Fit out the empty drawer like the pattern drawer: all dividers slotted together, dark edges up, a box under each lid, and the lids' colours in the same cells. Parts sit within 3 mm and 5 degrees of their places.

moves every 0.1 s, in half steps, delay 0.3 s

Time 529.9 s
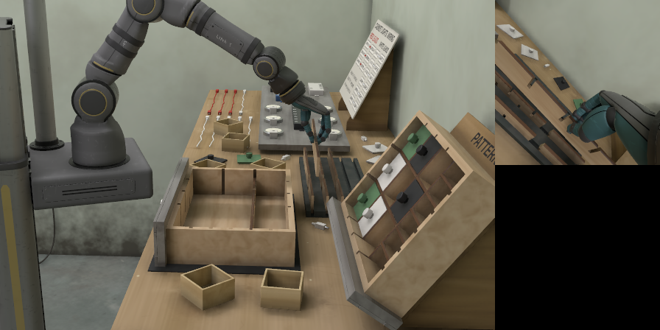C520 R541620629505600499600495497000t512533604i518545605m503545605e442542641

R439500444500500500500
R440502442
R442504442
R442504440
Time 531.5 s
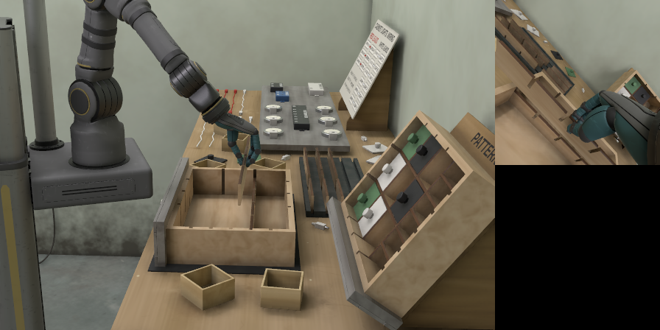C520 R498621590507600499600493497000t512533604i518545605m503545605e420534632

R461522479
R473518487
hold
hold
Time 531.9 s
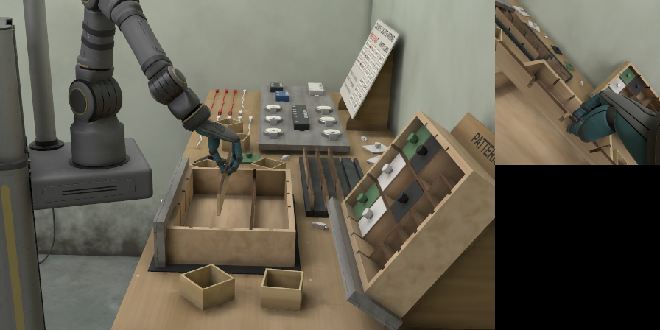C520 R489624582507600499600493497000t512533604i518545605m503545605e419534630

hold
Rt506537476i498473483
hold
hold
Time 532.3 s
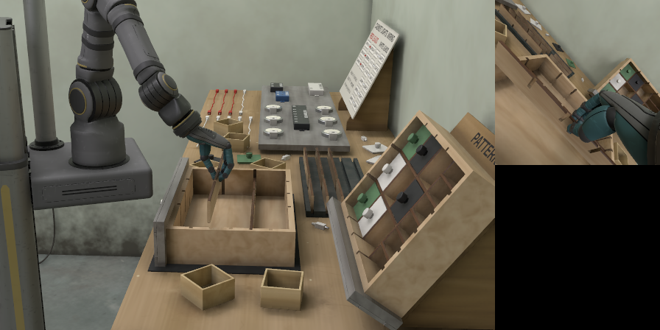C520 R485626580507600499600493497000t512533604i518545605m503545605e419535630

hold
hold
R502500502
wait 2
R502506502502498498500
R502512500502494498500
hold
R500506500
hold
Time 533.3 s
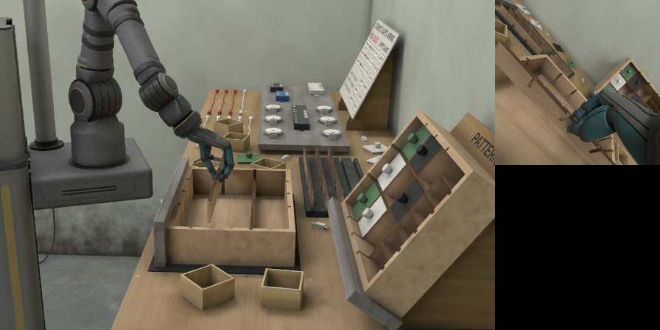C520 R485626580507600499600493498000t512533604i517545605m503545605e420535629

R500500502502500500500
hold
hold
hold
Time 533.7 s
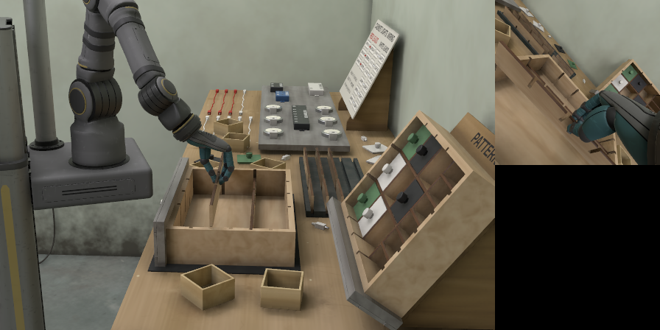C520 R485628580508600500600492500000t512533604i517545605m503545605e421535628

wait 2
R500502500
hold
R500506500
R500506500
R500510500
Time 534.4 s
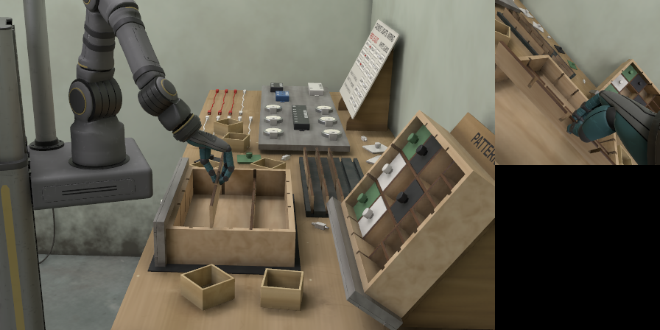C520 R485628580508600501600492500000t512533604i517545605m503545605e421535628

R500510500
R502512500
R502512500
R502514502
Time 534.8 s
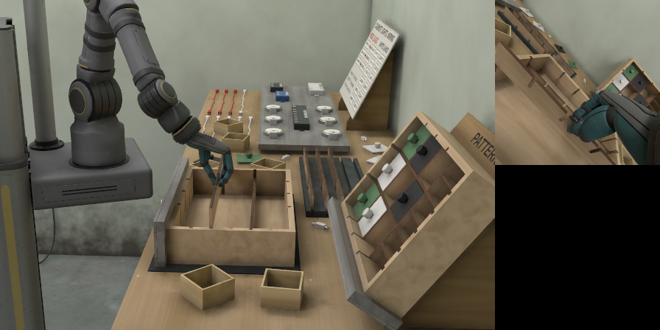C520 R485629580508600501600492500000t512533604i517545605m503545605e421535628

R502514502
R502516502
R502514500
R500514500
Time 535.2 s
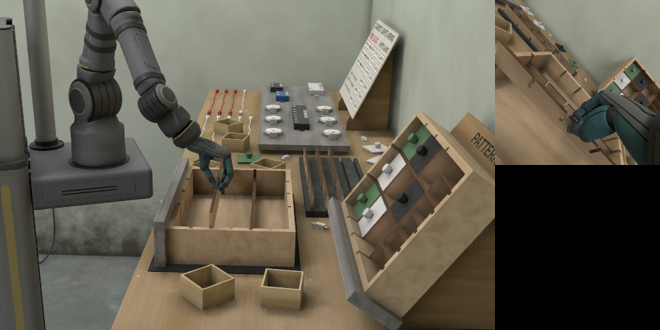C520 R485631580508600501600492500000t512533604i517545605m503545605e423536627

R500514500
R500514500
R502514502
R502512502
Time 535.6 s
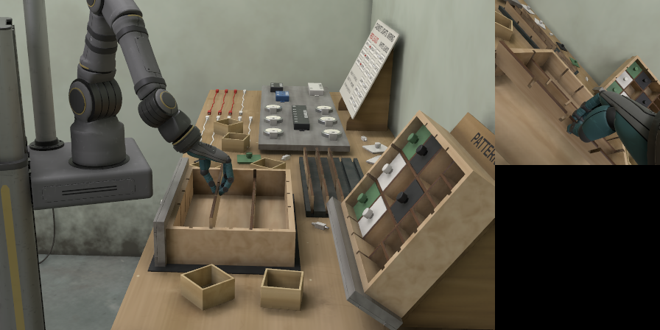C520 R485634580508600501600492500000t512533604i517545605m503545605e424536625

R502514502
R500514500
R500514500t505536476
R500512500
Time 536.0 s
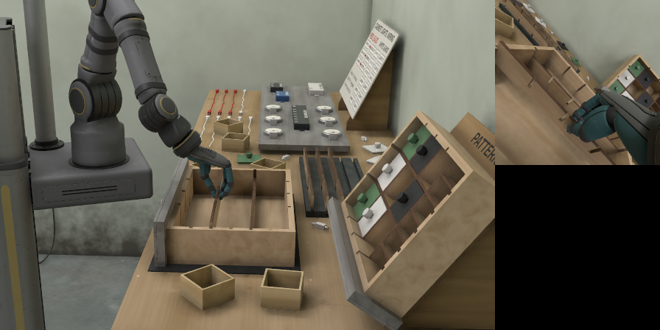C520 R485636580508600501600492500000t512533604i517545605m503545605e425537624

R500514500
R502514500
R502514500
R502512500
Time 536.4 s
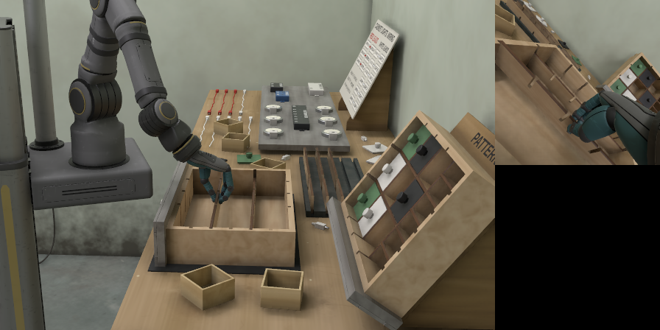C520 R485639580508600501600492500000t512533604i517545605m503545605e426538623

R500512500
R500514500
R500512502
R502508502
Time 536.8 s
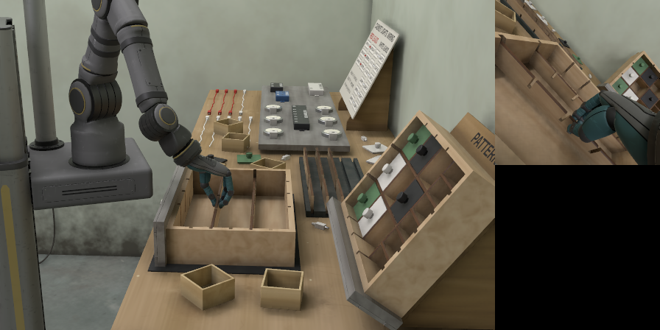C520 R485641580508600501600492500000t512533604i517545605m503545605e428539621

R500504502
R500504500
R500504500
hold
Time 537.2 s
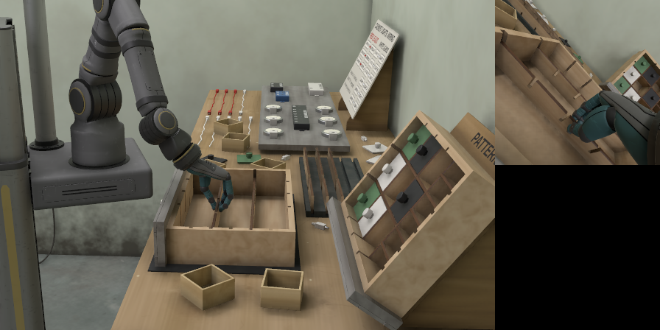C520 R485643580508600501600492500000t512533604i517545605m503545605e429539620

hold
hold
hold
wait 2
R502502502
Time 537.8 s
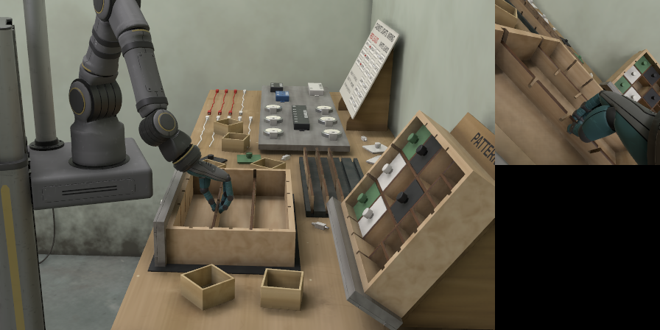C520 R485644580508600501600492500000t512533604i517545605m503545605e429540620

R502504502
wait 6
R500500500
hold
hold
R502500500
hold
hold
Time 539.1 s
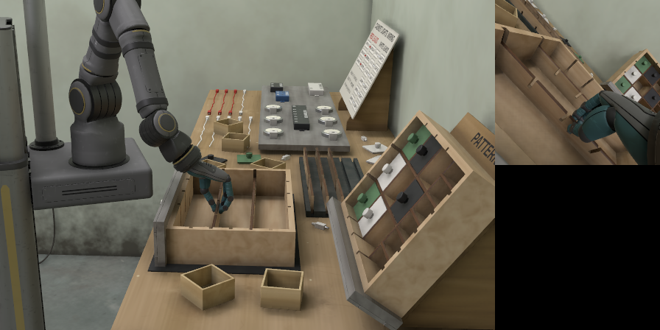C520 R485644580508600501600492500000t512533604i517545605m503545605e429540620

Rt502520491i499485493m501492496
Rt500501500i500499500m500499500
Rt500499500i500501500m500501500
Rt500499500i500502500m500502500
Rt500499499i500502499m500502499
Rt500498499i500502499m500503499
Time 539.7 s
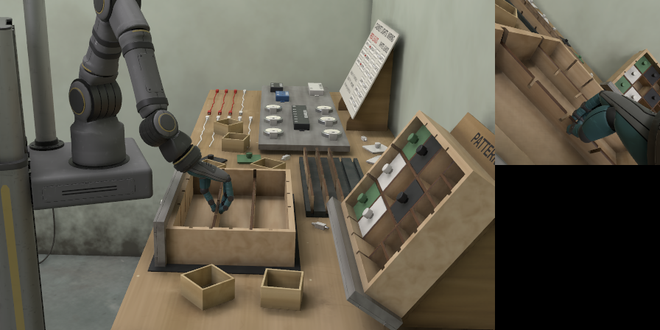C520 R485644580508600501600492500002t512532604i518546605m503546606e429540620

Rt500494500i500507500m500507500
Ri500506500m500506500
Ri500504501
Rm501501500
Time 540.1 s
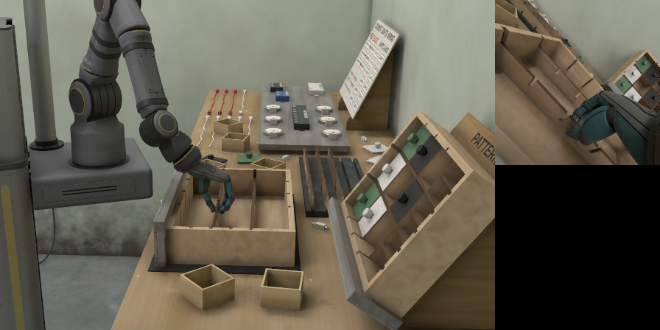C520 R485644580508600501600492500006t512530604i518549605m503549605e429540620

hold
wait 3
R500486500
R500470500
R502448500
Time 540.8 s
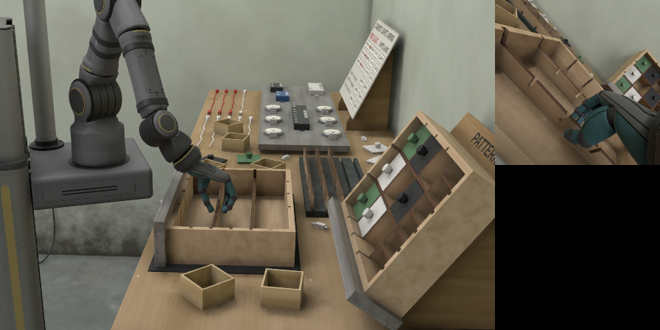C520 R485644580508600501600492500016t512525604i518554606m504554605e429540620

R505434503
R515428515500500502500
R531434533
R548456552
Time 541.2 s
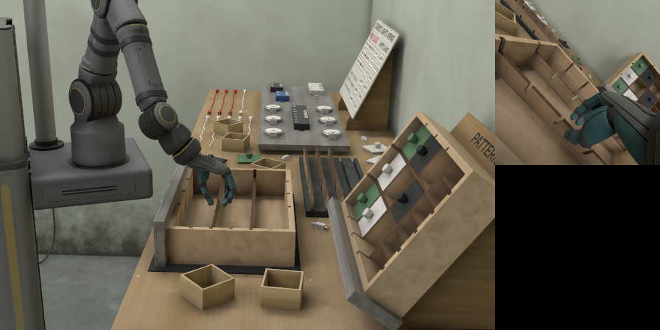C520 R485639580508600501600492500016t512525604i518554606m504554605e427538622

R561480564500500502500
R565496573
R567500577500502502500
R565500577
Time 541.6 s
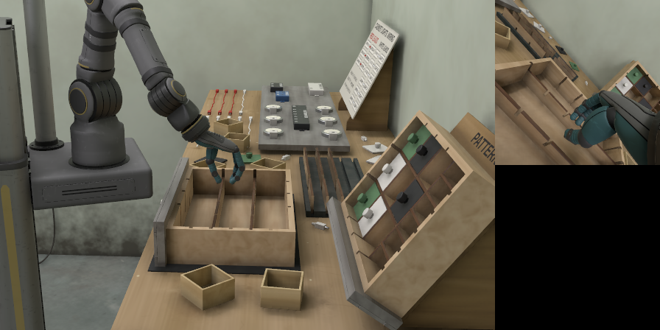C520 R491629586507600501600493500016t512525604i518554606m504554605e422535629

R565500577
R565500575500500502500
R567500575
R567500575498500502500
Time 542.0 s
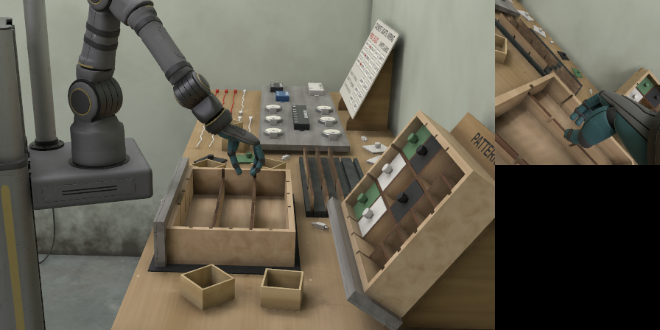C520 R502629599506600501600494499016t512525604i518554606m504554605e423535632

R567498575
R567498575498502502500
R567498575
R567500577
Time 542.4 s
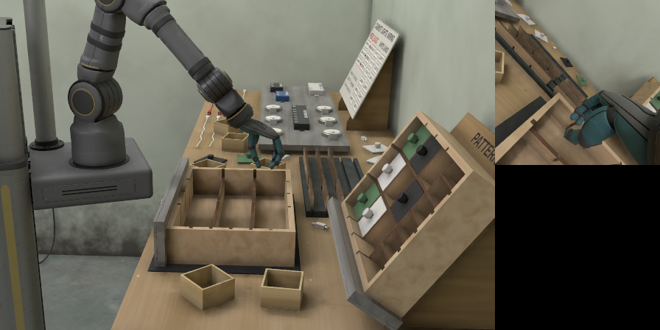C520 R513629612504600500600496499016t512525604i518554606m504554605e427536633

R567500577
R567500577500502500500
R567500577500502502500
R567500577
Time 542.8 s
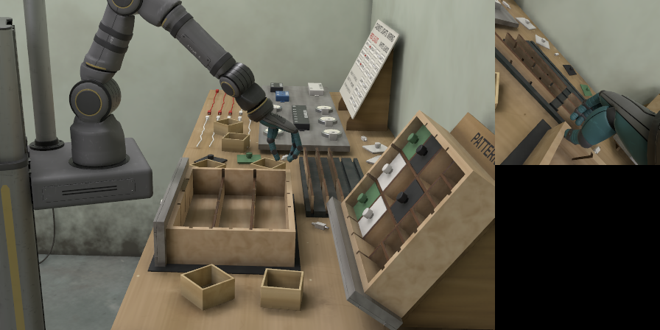C520 R524629625503600500600497498016t512525604i518554606m504554605e433538637

R567500575
R567500573500500500500
R565502573500500502500
R565502575
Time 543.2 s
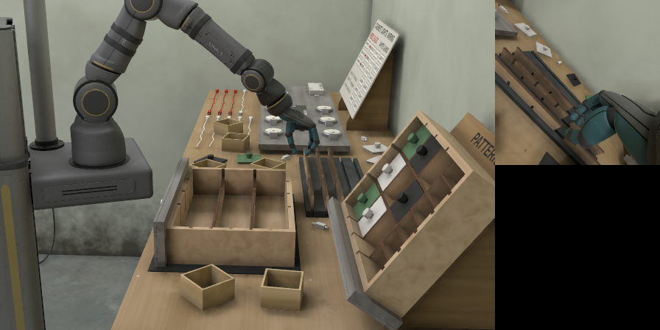C520 R536629638502600500600498497016t512525604i518554606m504554605e441541645

R567502575
R567506573498502500500
R564512567
R548532552e538558538
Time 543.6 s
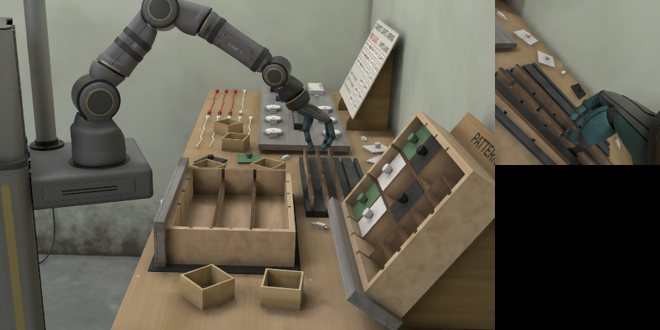C520 R547629651500600500600500497016t512525604i518554606m504554605e449548654

R531550535500500500500
R515558515
R507552505
R502542500
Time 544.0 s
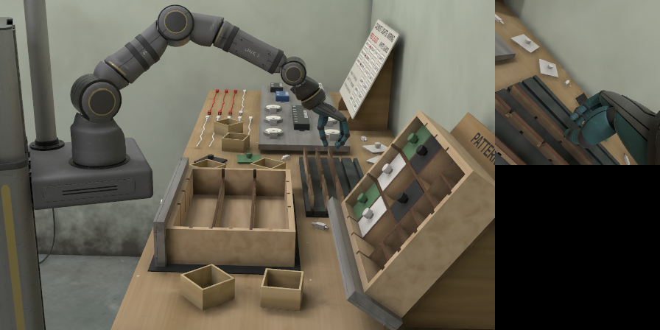C520 R557633661500600499600500496016t512525604i518554606m504554605e456558661

R500534500
R500526498
R500522498
R500516498
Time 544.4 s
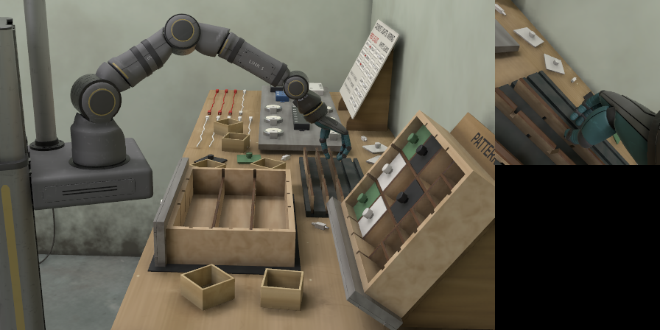C520 R558642663500600499600500497016t512525604i518554606m504554605e460563663

R500512498
hold
hold
hold
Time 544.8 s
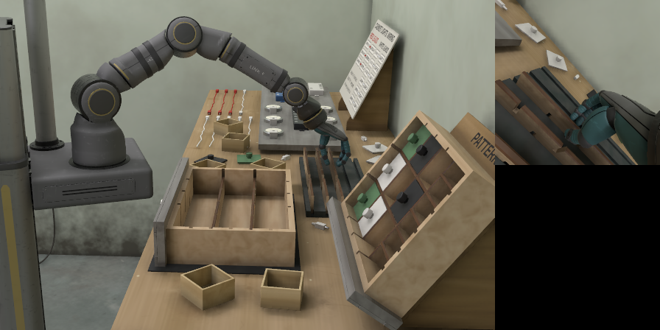C520 R558645663500600499600500497016t512525604i518554606m504554605e461565663

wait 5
Rt500504500i500494499m500496500
hold
Rt500504500i500494500m500495500
Rt500504500i500496500m500495500
Rt500504500i500496500m500495500
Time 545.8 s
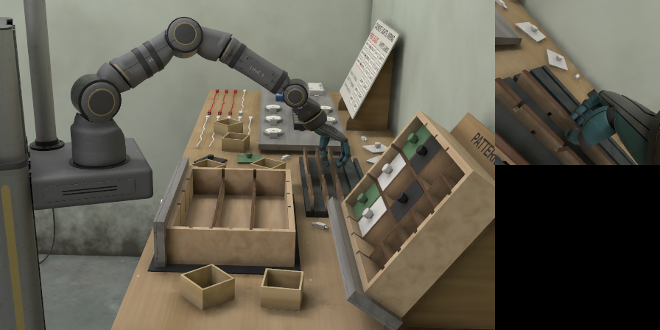C520 R558646663500600499600500497015t512525604i518553605m504553605e461565663

Ri500495500m500495500
Rt500499500i499500500m500495500
Rt501508498i499495498m500498499
Rt503525489i499486492m500494496
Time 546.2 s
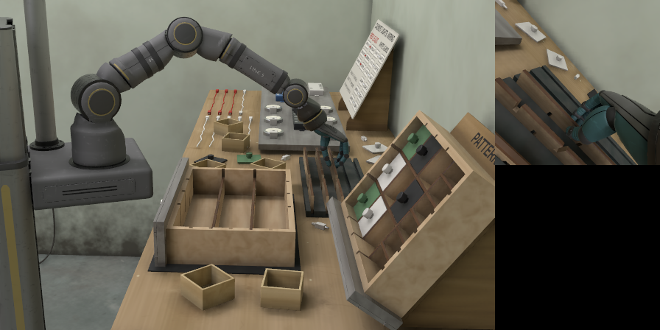C520 R558646663500600499600500497004t512530604i518547605m504547605e461565663

Rt506537478i499477487m500490493
Rt506538475i498475485m501487492
Rt506538475i497475484m502486492
Rt506537476i498474484
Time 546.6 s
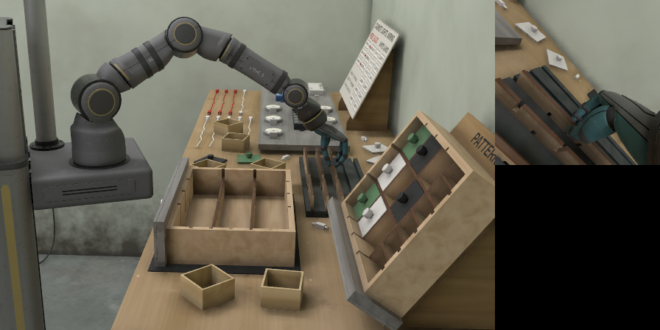C520 R558646663500600499600500497001t513531604i518544605m504545605e461565663

hold
hold
R498486498
R498472498
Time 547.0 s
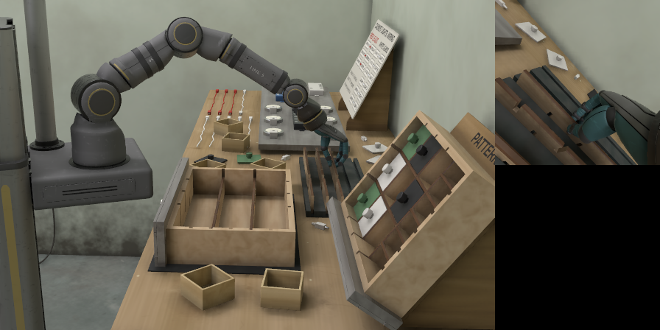C520 R558646663500600499600500497000t512533604i517544605m502545605e461565663

R498454498
R500442498
R498432498500502500500
R497424496500506500500
R491420498500514500500
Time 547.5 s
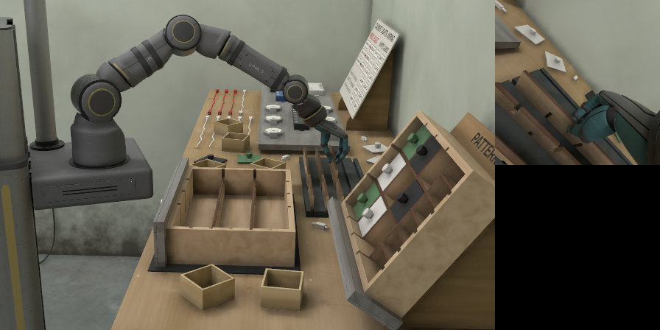C520 R558642663500600499600500497000t512533604i517544605m502545605e460563663

R484420493500520500500
R473428485500528500500
R463442474498534498500
R454462462498538498500
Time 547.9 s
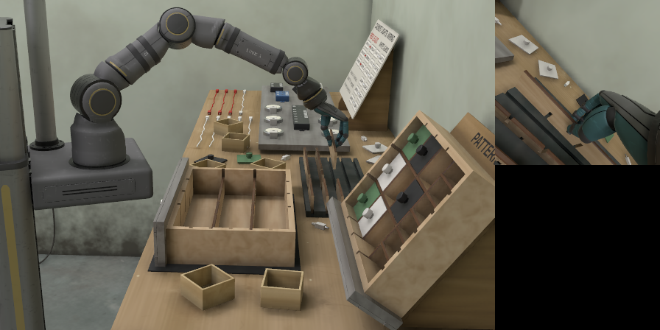C520 R557630662500600499600500493000t512533604i517544605m502545605e457559663

R448480453498540498500
R445494445498540500500t506537476m503485491
R442498442498540500500e461488532
R440500442498540498500
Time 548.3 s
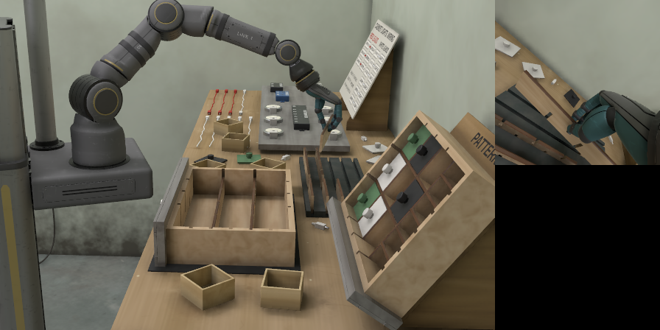C520 R552620659501600499597499475000t512533604i517544605m502545605e449554667

R440500442498540498500
R440500442498540498500
R442498440498540500500
R442498440498540500500
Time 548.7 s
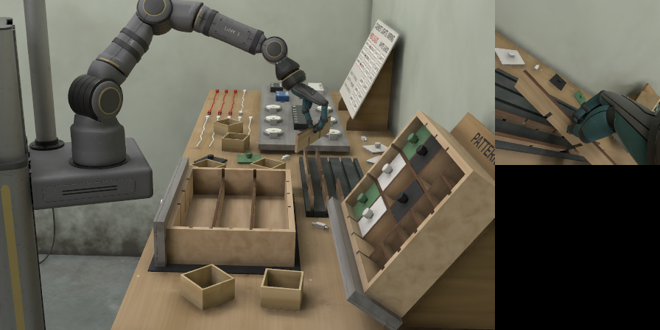C520 R542619649501600498588498453000t512533604i517544605m503545605e442551672

R442498442498542500500
R442500442496540499500
R442500442496540501500
R442500442498540498500
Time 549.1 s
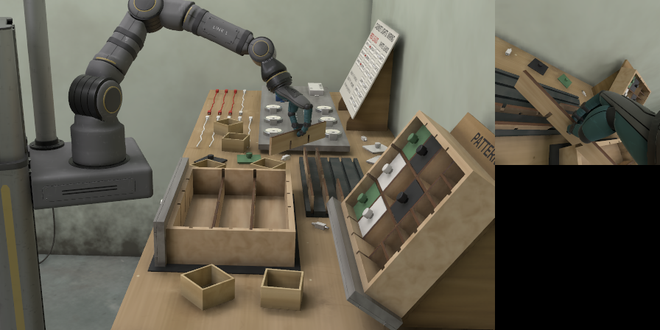C520 R532618639501600497575497434000t512533604i517544605m503545605e437550676

R442498442498540500500
R445498443498540498500
R445498443498540500500
R445498443498540498500
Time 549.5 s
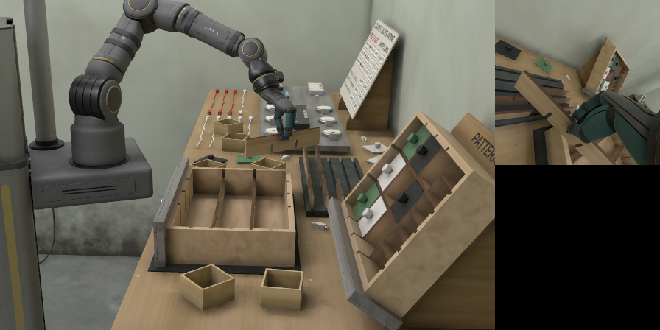C520 R522618629501600495557495418000t512533604i517544605m503545605e434551679

R442498442498542500500
R442498442498540498500
R442498442498540500500
R443500444498540500500
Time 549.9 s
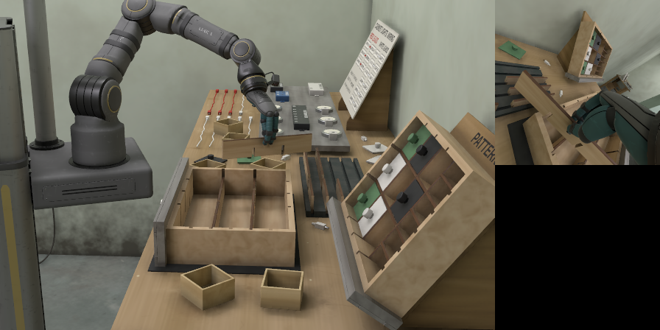C520 R512618620501600494536494407000t512533604i517544605m503545605e433553682

R447506445498538500500
R459524457498530500500
R474540472498520500500
R488548488
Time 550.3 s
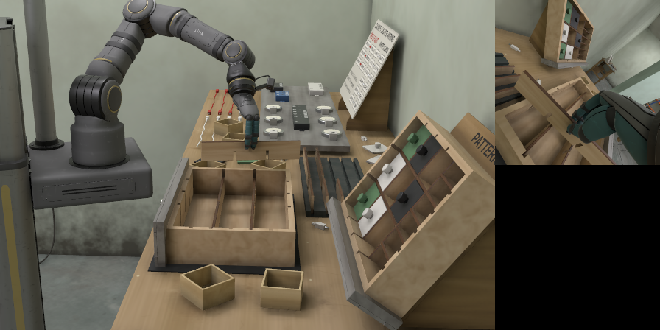C520 R502618610500600493513493401000t512533604i517544605m503545605e434555684

R495542495
R500526498
hold
hold
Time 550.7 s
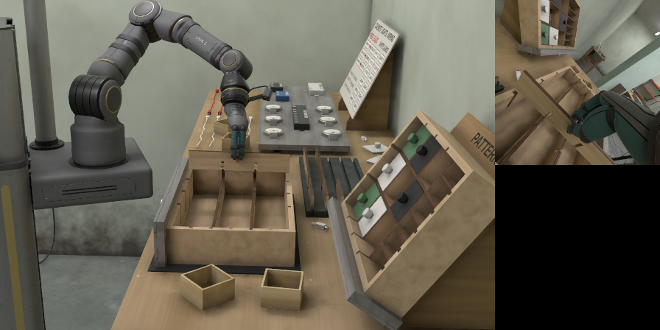C520 R496623604499600492498492400000t512533604i517544605m503545605e438558684

R500500500
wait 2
R500500498502500498500
R497502496503500495500
R497502494505502495500
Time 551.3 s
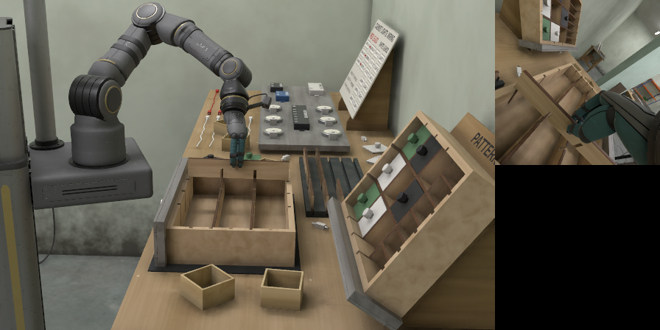C520 R496627604499600492498492400000t512533604i517544605m503545605e439559684

R497502496
R500502498
R500502500500500500500t505537476m502485490
R502504500
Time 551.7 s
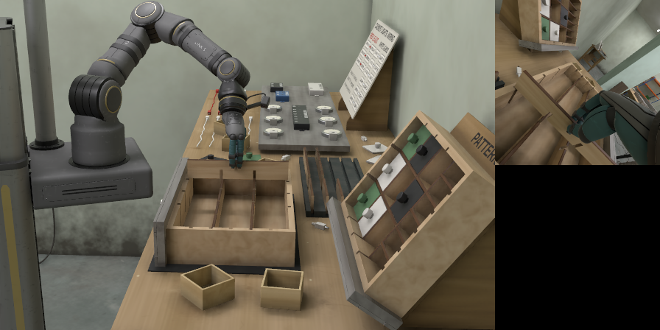C520 R496627604501600494497494400000t512533604i517544605m503545605e438558684

R502504498
R502506498
R500506498
R500508500
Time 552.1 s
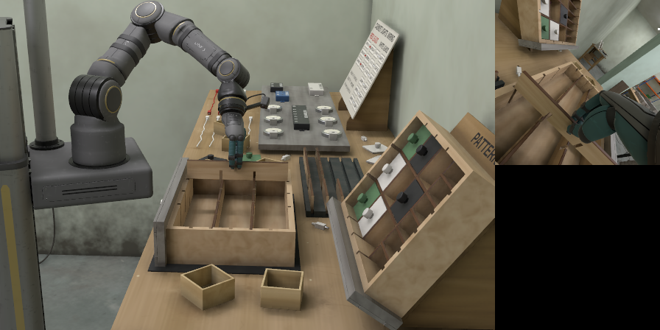C520 R495628604501600494497494400000t512532604i517544605m503545605e438558684

R500512500
R502514500
R502514500
R502514500
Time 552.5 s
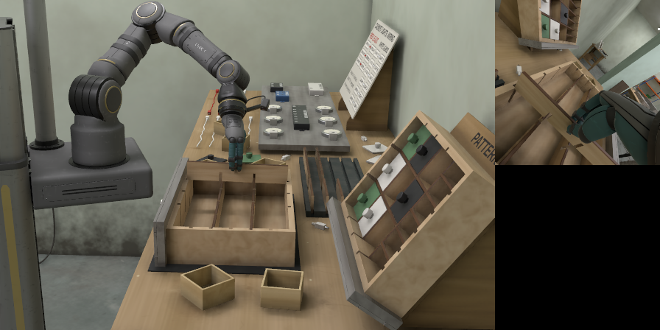C520 R495629603501600494497494400000t512532604i517544605m503545604e439558684

R500514500
R500514500
R500514498
R500514498
